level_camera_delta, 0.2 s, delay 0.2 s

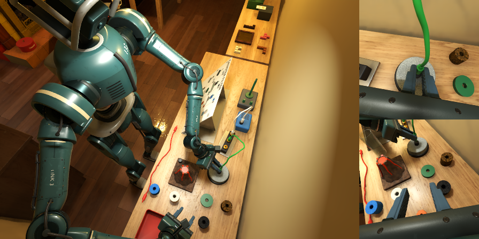R 14 841 87, 42 70 57, 80 0 -59, 44. L 176 916 297, 63 70 -34, -47 0 -88, 13. Base. Camera 996, -1 85 53, 100 1 0

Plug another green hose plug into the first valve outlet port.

R500500500 L500504499500500500487
